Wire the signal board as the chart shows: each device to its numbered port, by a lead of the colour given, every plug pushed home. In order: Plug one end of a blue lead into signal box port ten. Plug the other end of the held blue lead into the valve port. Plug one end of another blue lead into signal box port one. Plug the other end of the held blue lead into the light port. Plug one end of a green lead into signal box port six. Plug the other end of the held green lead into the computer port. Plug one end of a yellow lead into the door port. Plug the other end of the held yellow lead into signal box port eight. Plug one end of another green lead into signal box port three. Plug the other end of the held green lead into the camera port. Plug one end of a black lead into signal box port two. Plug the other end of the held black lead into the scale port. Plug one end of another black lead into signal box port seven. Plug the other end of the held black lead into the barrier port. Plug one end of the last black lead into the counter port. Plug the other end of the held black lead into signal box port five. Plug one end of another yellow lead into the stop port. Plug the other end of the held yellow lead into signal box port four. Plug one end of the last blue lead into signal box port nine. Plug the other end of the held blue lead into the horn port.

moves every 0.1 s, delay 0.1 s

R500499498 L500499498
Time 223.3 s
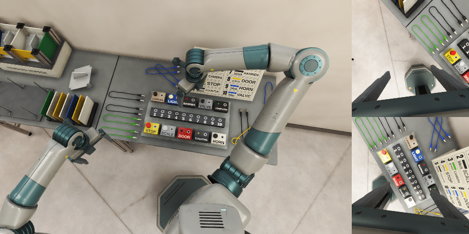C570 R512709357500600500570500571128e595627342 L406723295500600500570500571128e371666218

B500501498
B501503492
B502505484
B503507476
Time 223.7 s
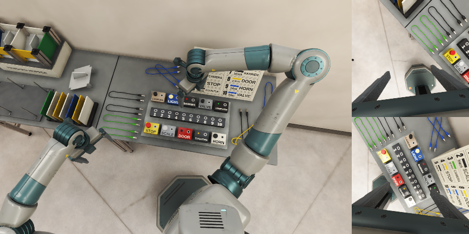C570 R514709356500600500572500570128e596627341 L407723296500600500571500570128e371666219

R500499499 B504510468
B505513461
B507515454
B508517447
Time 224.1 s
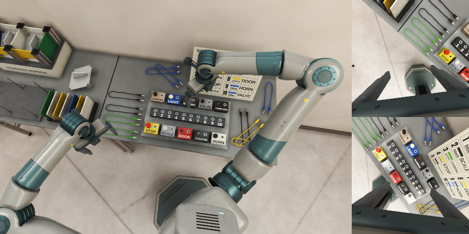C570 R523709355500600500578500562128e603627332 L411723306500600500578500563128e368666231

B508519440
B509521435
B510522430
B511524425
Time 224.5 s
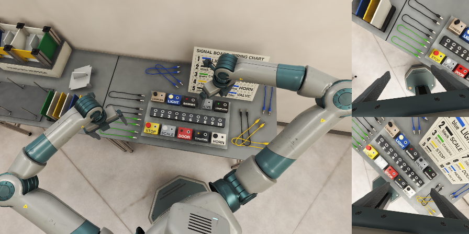C570 R540709350500600500588500547128e614627314 L421723322500600500588500547128e365666255

B511525421
B512526419
B512526417
B512526415
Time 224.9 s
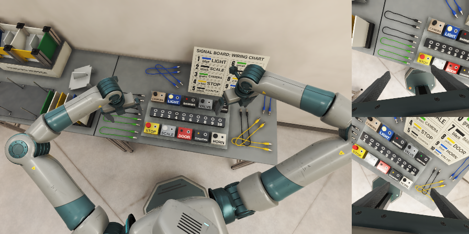C570 R560709338500600500597500525128e623627287 L438723339500600500597500526128e368666286

B512527414
B513527415
B512527416
B512526418
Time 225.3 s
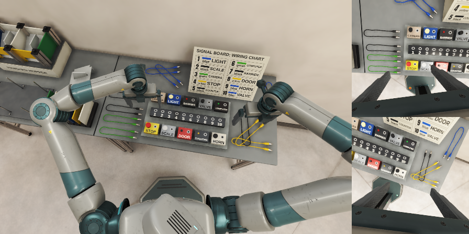C570 R579709321500600500600500500128e627628256 L460723352500600500600500501128e379666319

B511525420
B511524424
B510523428
B510521432
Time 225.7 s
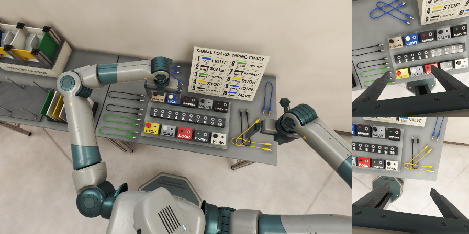C570 R591709302500600500597500477128e623627227 L483723360500600500597500477128e397666346

B509519437
B508518444
B507516450
B506514457
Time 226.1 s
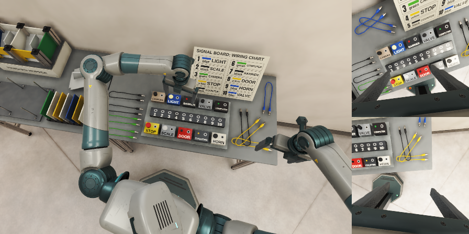C570 R598709286500600500592500460128e615627205 L502723362500600500592500460128e415666364

B505512464
B503509472
B502506480
B501504488
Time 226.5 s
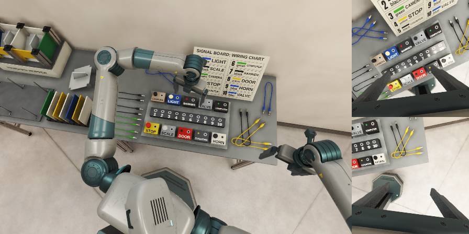C570 R600709276500600500587500451128e608627193 L512723361500600500587500451128e428666374

hold
hold
hold
hold
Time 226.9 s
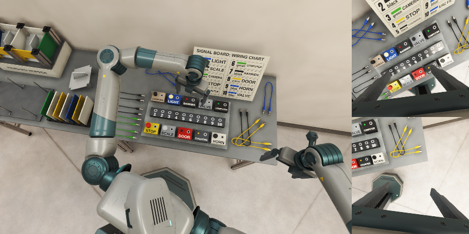C570 R600709274500600500587500450128e607627190 L513723361500600500587500450128e430666375

L496501508501496498460
L492502517501490496460
L487505530502481493460
L482506540502472490460
L480508547502466486460
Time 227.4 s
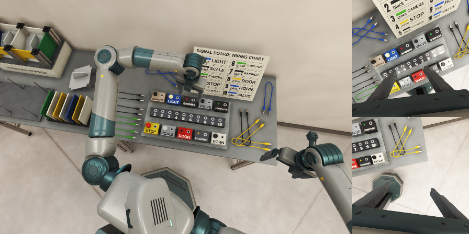C570 R600709274500600500587500450128e607627191 L512724365503600501591498458088e426667376

L478508552501461484470
L478509554500460483500
L477509555498459482500e448520497
L477510555497459481500e450521495
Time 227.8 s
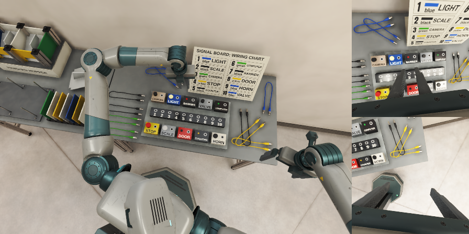C570 R600709275500600500587500450128e607627190 L505726381518598506598483497028e409672376

L477510555495460480500e451521493
L477510555493461479500
L477509555492461479500
L478510555490462478500
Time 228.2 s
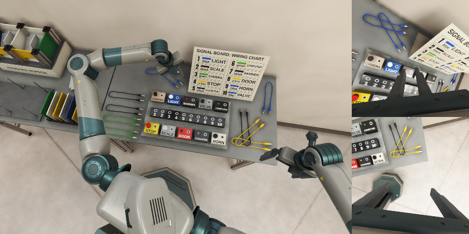C570 R600709275500600500587500450128e607627190 L499730400534593513584464541028e393679374

L479512554489463478500
L479516553487464477500
L480521551486465476500
L481528547484466476500
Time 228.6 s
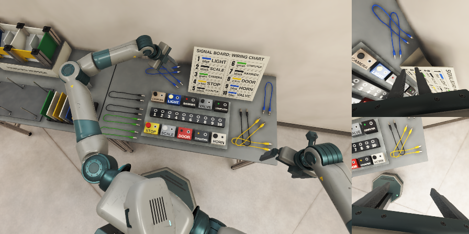C570 R600709275500600500587500450128e607627191 L492734417549585519549455575028e381687371

L483534542483467475500
L485541536481468475500
L487547531480469474500e485532491
L489550527479471474500e488533491
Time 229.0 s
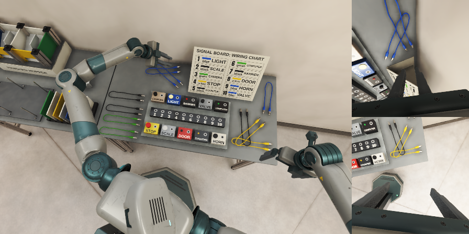C570 R600709275500600500587500450128e607627191 L487745432562574524505465593028e374697368

L491552524479473474500e492533492
L491553523482479479500e500536495
L491552522487485484500
L492545519493491491500
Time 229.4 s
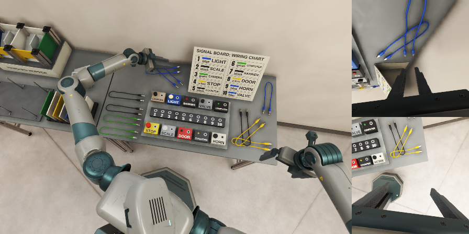C570 R600709275500600500587500450128e607627191 L483761440573562529470491595028e370708365

L494535514
L497521508
hold
hold
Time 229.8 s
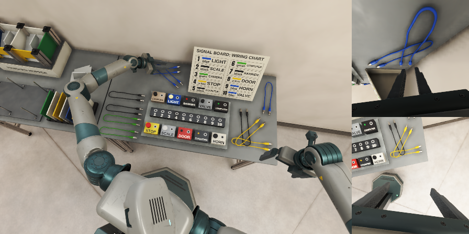C570 R600709275500600500587500450128e607627191 L481774446576558531462500593028e373716365

hold
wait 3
L500498499
L500497498
hold
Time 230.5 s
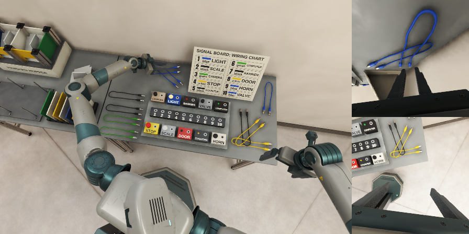C570 R600709275500600500587500450128e607627191 L481775446576558531462500593028e373717365

hold
hold
hold
L506501502
L512504504
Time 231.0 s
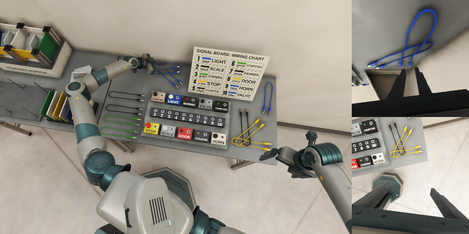C570 R600709275500600500587500450128e607627191 L481775446576558531462500593028e373717365

L523507508500499500500
L530511511500498500500
L534514513500497500500
L533518513
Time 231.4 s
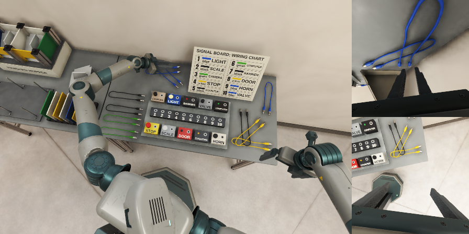C570 R599709275500600500587500450128e607627191 L487777449575558531462500592028e379719367

L523519509
L513519505
L504515501
L501510499
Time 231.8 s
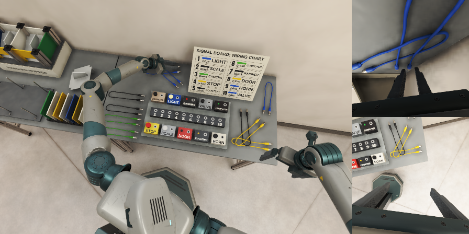C570 R600709275500600500587500450128e607627191 L496783452575558532460500592028e388723370

hold
hold
hold
L500500499500500500472
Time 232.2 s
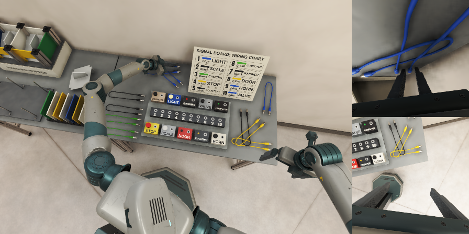C570 R600709275500600500587500450128e607627190 L496786452575558533460500592028e389725370

hold
hold
hold
hold
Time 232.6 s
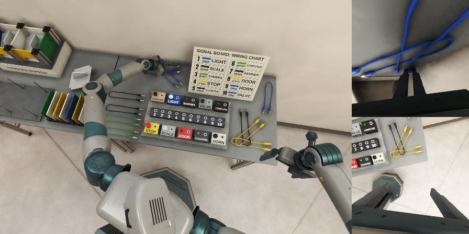C570 R600709274500600500587500450128e607627191 L496786452575557533460500592012e389725370

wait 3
R500499499
R501499498
R502498496501501500500
R503497495501502500500
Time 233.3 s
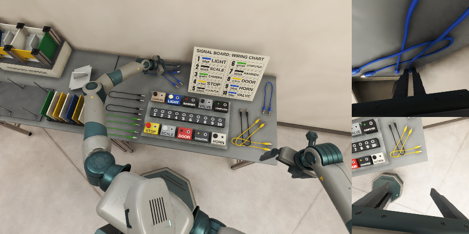C570 R600709274500600500587500450128e607627191 L496786452575558533460500592012e389725370

R504497493501503500500
R506497492501503500500e498501492
R507496490501504500500e498501489
R508496489502504500500e498502487
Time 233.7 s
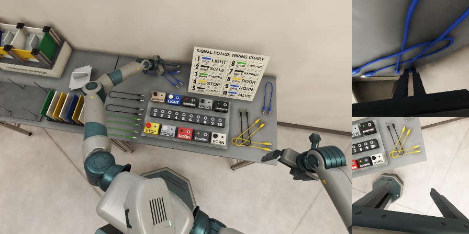C570 R601708273500600501585501448128e607629188 L496786452575558533460500592012e389725370

R508495488502505501500e499504485
R509496486502505501500e499506483
R510495485502505501500e498507482
R510496484502506501500e498508481
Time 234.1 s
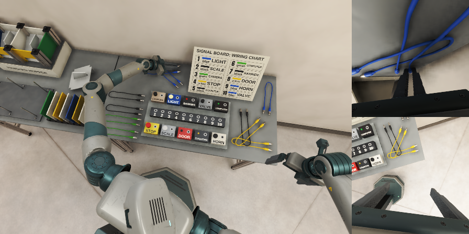C570 R604707269499600503583503444128e606630182 L496786452575557533460500592012e390725370

R510496483502506501500e498509479
R510497482503507501500e499511478
R510498481503507502500e499513477
R510499481503507502500e499514476
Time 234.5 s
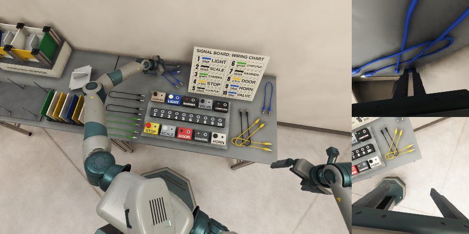C570 R607706264498600506579505438128e605633175 L496786452575558533460500592012e390725370

R510499481503506503500e499516477
R509500481503506503500e500518477
R508501481504506504500e500520477 L499500500
R507503481504507504500
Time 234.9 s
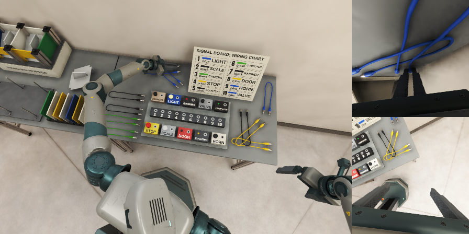C570 R611706258495599510574510433128e605639166 L496786452575558533460500592012e390725370

R506504482504506504500
R505506483504506505500
R504507485504505505500
R503508487504505506500
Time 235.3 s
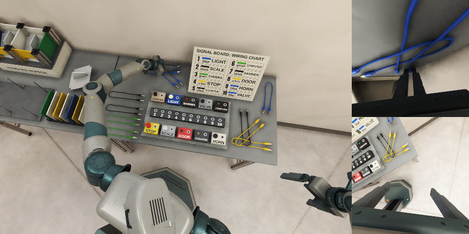C570 R613707252491598516568518429128e605648158 L496786452575557533460500592012e390725370

R502509489504504506500e505530487
R500510491503503506500e507532489
R499511493503502506500e508534491
R497511496503502506500e509534494
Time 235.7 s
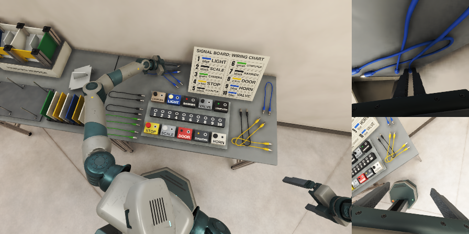C570 R614710249485597521563526427128e606657152 L496786452575557533460500592012e390725370

R496511498504501506500e509535496
R495511501504500506500e511537499
R494511503503499506500e513536504
R493511506503498506500e514536507
